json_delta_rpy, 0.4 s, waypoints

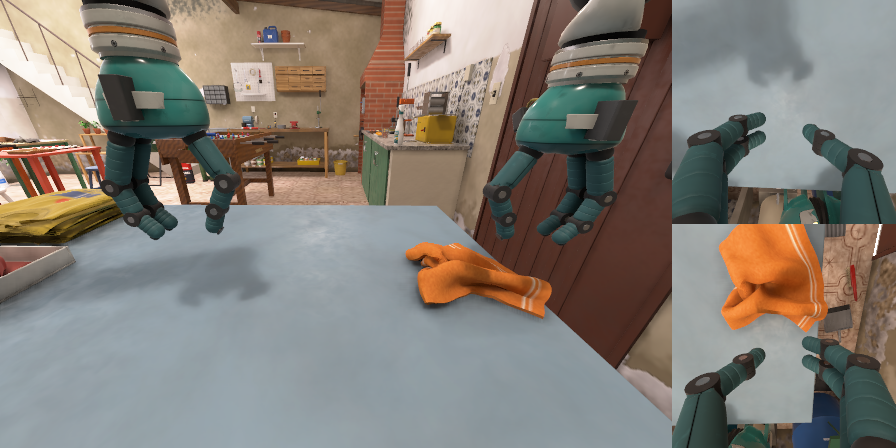R 460 -234 131, 1 0 -100, 0 -100 0, 40, tips 0 -29 145, 12 28 147, -12 28 147. L 444 163 148, 0 0 -100, 0 -100 0, 40, tips 0 29 145, 12 -28 147, -12 -28 147. Base. Head 0 24. Camera 200 -1 251, 91 0 -41, 0 -100 0

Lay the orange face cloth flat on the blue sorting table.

{"right": {"position": {"x": -0.1, "y": 1.3, "z": 0.0}, "rotation": {"roll": 0.1, "pitch": 0.6, "yaw": 0.0}, "thumb": {"thumb_x": 0.0, "thumb_y": -1.2, "thumb_z": 0.4}, "index": {"index_x": 0.0, "index_y": -0.1, "index_z": 0.1}, "middle": {"middle_x": 0.0, "middle_y": 0.8, "middle_z": 0.1}}, "left": {"position": {"x": 0.5, "y": 0.9, "z": -0.4}, "rotation": {"roll": 0.1, "pitch": 0.2, "yaw": 0.0}, "thumb": {"thumb_x": 0.0, "thumb_y": 0.2, "thumb_z": 0.4}, "index": {"index_x": 0.0, "index_y": 0.1, "index_z": 0.0}, "middle": {"middle_x": 0.0, "middle_y": 0.1, "middle_z": 0.0}}, "base": {"forward": 1.0, "left": -7.0, "turn_left": 0.0}}
